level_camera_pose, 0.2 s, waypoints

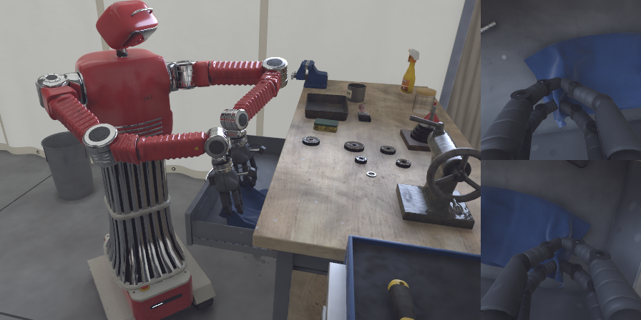R -10 672 985, 23 97 -1, -3 0 -100, 0, tips 18 -4 148, 18 6 149, -18 4 146, -18 -13 147. L 33 674 1158, 21 97 -9, -41 0 -91, 0, tips 18 5 147, 18 -5 148, -18 -10 147, -18 5 148. Camera 744, 0 45 89, 100 -1 0
R497668496523597499497500400000t500500500i500500500m500500500r500500500 L508669539521597491459500409000t500500500i500500500m500500500r500500500

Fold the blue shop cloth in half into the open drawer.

R493671498516599499497500400000t500518490i500473484m500478488r500524489 L504671541515599494459500409000t500482490i500528484m500527486r500472484
